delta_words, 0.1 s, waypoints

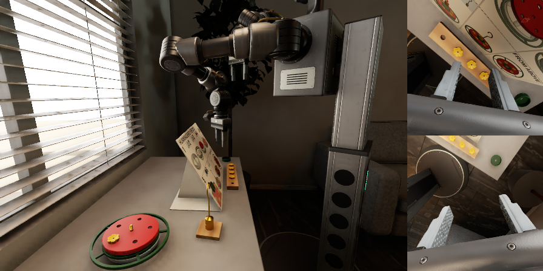R 192 -86 1058, 0 100 0, -61 0 79, 70. L 75 224 878, 0 100 0, -44 0 90, 42. Base. Camera 410, -1 20 98, 100 3 0

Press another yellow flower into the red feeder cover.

R right 0 tipaway 0 L right 30 down 74 near 16 tipaway 0 B500500500
